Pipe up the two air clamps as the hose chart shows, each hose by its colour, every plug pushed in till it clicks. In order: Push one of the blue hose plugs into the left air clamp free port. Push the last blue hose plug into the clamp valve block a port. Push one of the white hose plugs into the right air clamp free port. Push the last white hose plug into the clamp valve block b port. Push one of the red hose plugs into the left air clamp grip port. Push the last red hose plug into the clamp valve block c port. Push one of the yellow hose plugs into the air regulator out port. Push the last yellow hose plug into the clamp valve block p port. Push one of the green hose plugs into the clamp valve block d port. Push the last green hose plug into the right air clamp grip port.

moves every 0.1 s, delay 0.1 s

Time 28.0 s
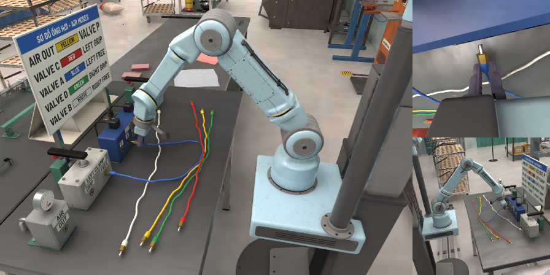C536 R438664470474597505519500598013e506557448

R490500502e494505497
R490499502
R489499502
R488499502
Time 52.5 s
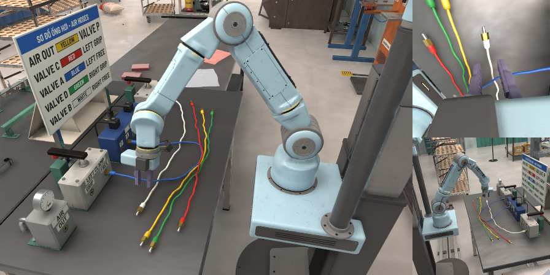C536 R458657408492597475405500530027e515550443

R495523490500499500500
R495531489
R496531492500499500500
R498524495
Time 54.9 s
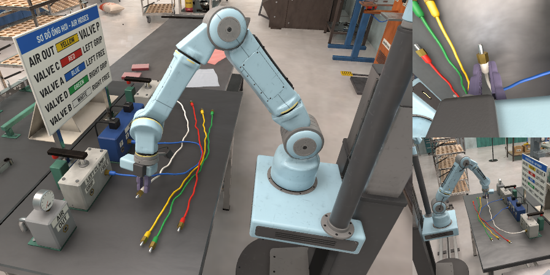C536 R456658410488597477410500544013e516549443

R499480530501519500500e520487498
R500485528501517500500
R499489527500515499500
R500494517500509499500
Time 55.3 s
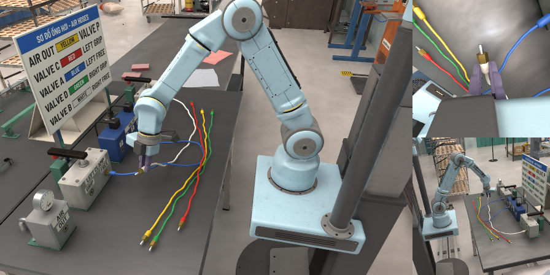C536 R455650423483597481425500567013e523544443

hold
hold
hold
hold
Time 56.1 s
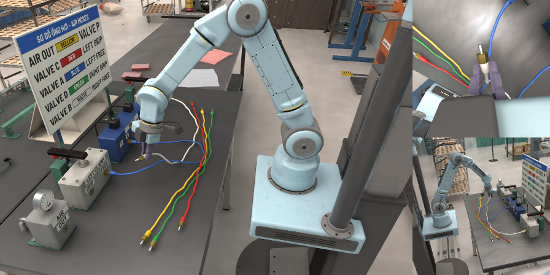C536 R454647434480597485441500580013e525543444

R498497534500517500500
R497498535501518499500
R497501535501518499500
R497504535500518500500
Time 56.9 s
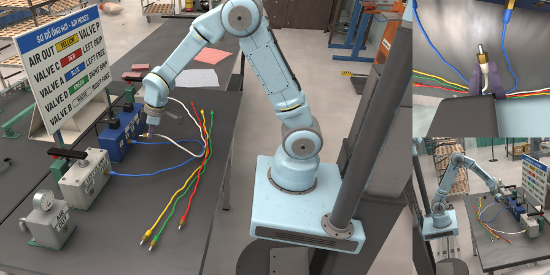C536 R451650464476597498491500600013e522545449

R492514531500517499500
R491518531500517500500
R488524529500514500500
R485526524500509500500
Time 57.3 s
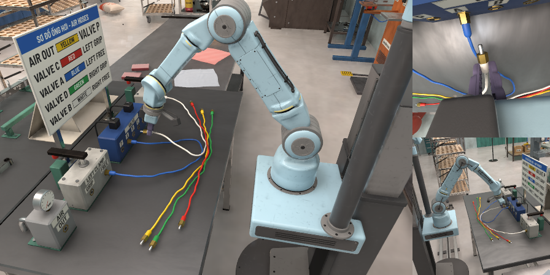C536 R447658477477597503515500599013e513552453

R485521517
R488512509
R493504503
R498501501
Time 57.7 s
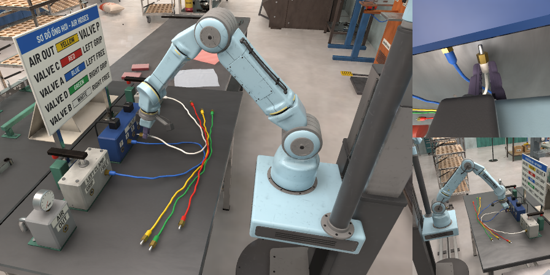C536 R442664482477597504519500598013e507558456

hold
hold
hold
hold
hold
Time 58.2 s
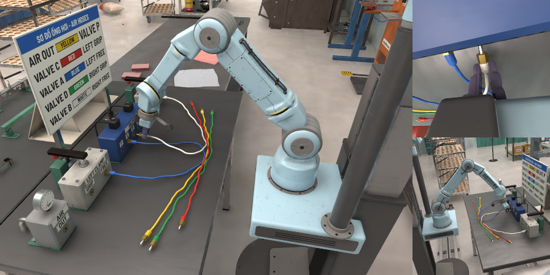C536 R442664482477597504519500598013e507557456

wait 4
R496499501
R492499502500501500500
R490500502
R490500502
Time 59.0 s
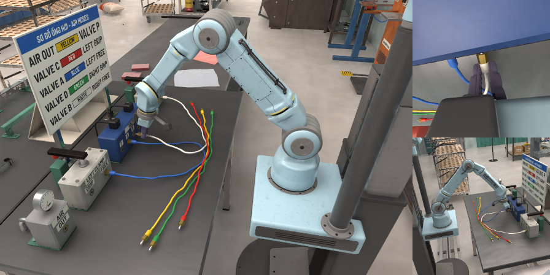C536 R439664482477597504520500598013e505559456

R491500502
R490500503
R489500503
R487500504
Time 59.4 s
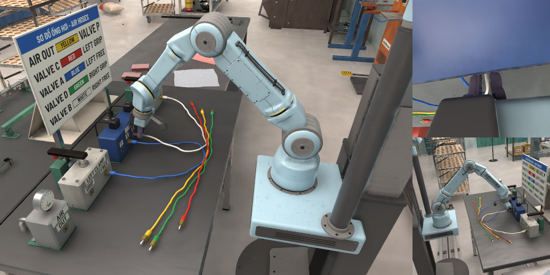C536 R436664483478597504520500598013e503561456

R490500503
hold
hold
hold
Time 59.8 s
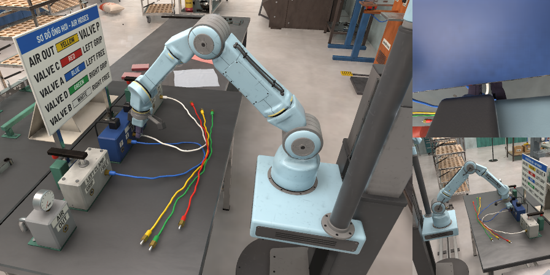C536 R435664483479598504520501598013e502562456

R497499502
R501499501
hold
hold
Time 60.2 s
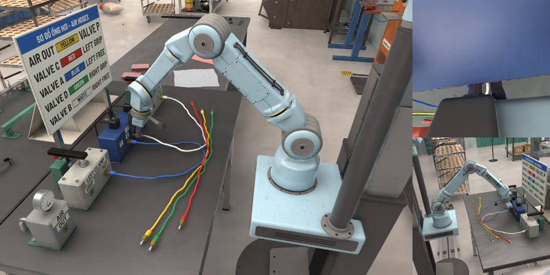C536 R435664483478597504519500598013e503561456

hold
R500499501500500501515
R500499501500500501514
hold
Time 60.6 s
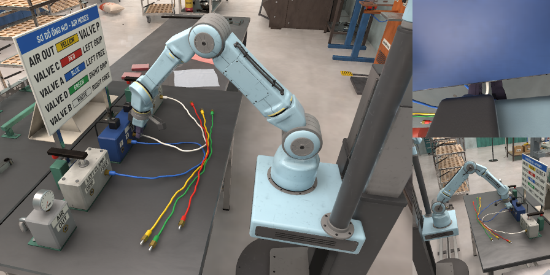C536 R435664483477597504519501598021e503561456

hold
hold
hold
R502493499
R506486496
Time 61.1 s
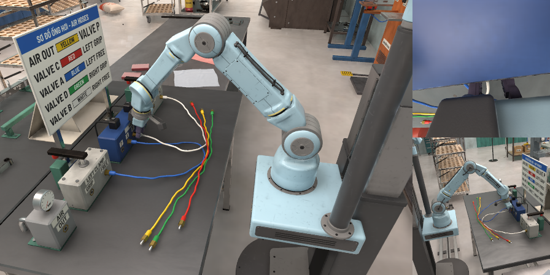C536 R435663483477597504519501598027e504560456

R515479485501497500500
R522477474500494500500
R525479468500488500500
R524486468500483500500
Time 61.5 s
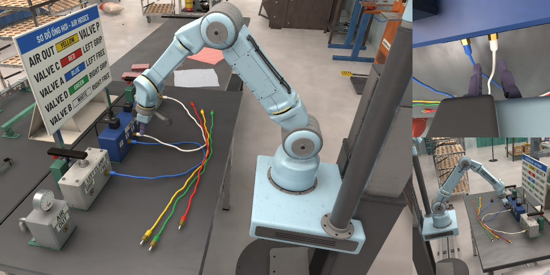C536 R444654474476597502510500600027e514551451

R523491466500481500500
R522493466500481500500
R520496466500482500500
R520498466500482500500
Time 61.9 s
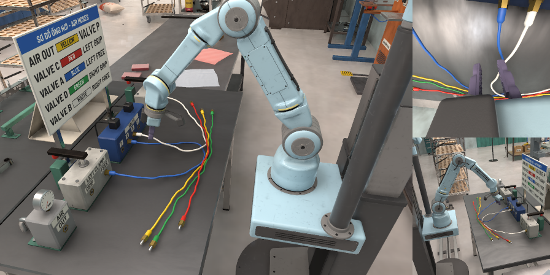C536 R454651459476597496482500598027e523544449

R520499465500481500500
R520499465499481500500
R520500464499481500500
R521502464500481500500
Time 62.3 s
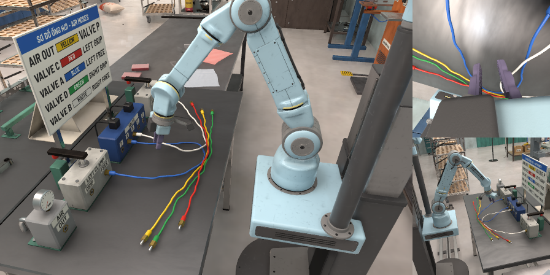C536 R463650444478597489454500589027e529541448

R520503464500481500500
R519503465499481500500
R520503465499482500500
R520504465500482500500
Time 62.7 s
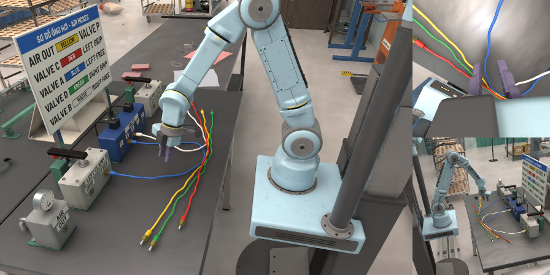C536 R472652428482597483431500572027e533539446

R519505464500481500500e501499491
R519505464499481500500e500499491
R520505464499481500500
R521505465499482500500
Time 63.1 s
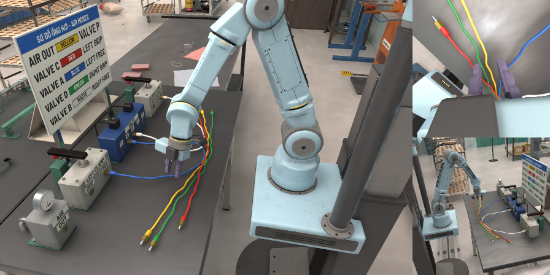C536 R481654413487597478413500550027e533539442

R521505464500484500500
R520505465500486500500
R515503473499491500500
R510502483
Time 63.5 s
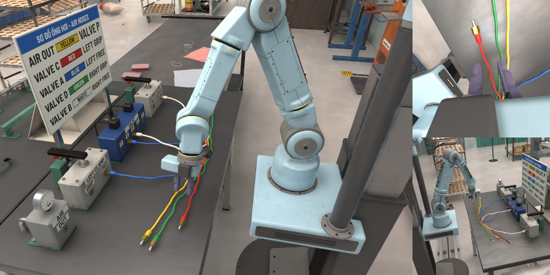C536 R489656398492597475405500531027e532540437

R505501491
R502500497500500500500
hold
R500500501
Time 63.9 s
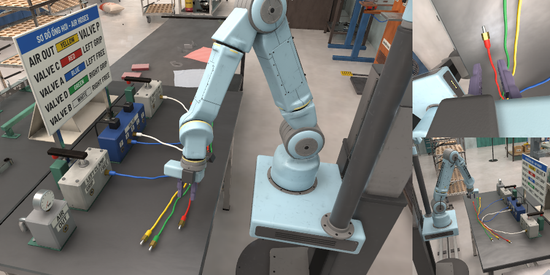C536 R491656396492597475405500531027e532539436

hold
hold
hold
R498505496500499500500
R495511492
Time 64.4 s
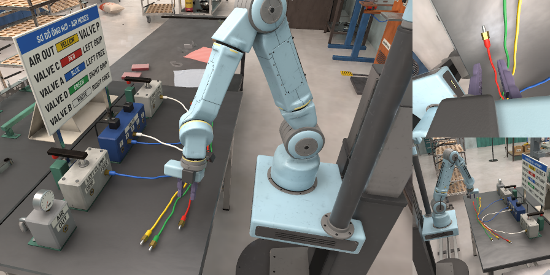C536 R490656396492597475405500531027e531540436

R493523489500498500500
R494531488500496500500
R495531491
R497524496500499500500
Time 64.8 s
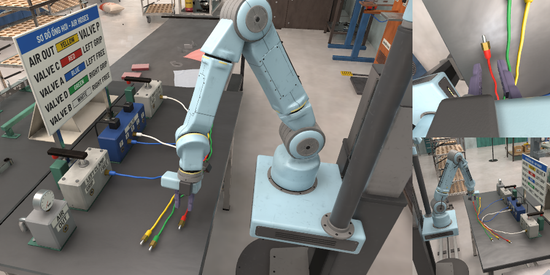C536 R488667392494597475404501526027e519547431

R500517499
R500511499
R500505500
hold
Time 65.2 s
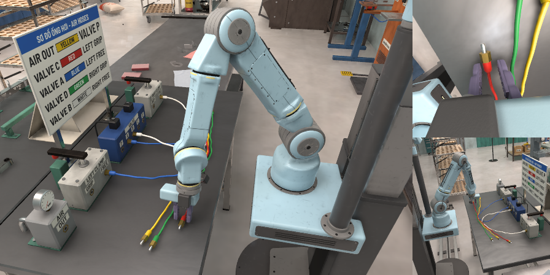C536 R487673391494597475403500526027e514550430

hold
R500501500500500500474
hold
hold
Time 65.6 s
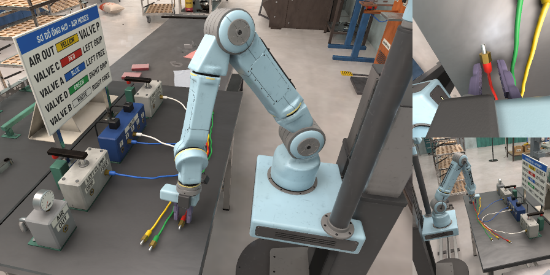C536 R487673391493596475403500526019e514550430

hold
hold
hold
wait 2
R499494500
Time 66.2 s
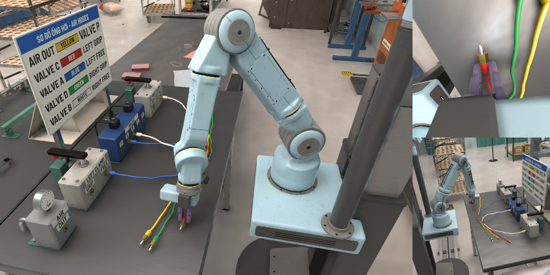C536 R487673391493597475403500526013e514550430

R498486500500501500500
R493477502500506500500
R488473503500512500500
R484475503500516500500
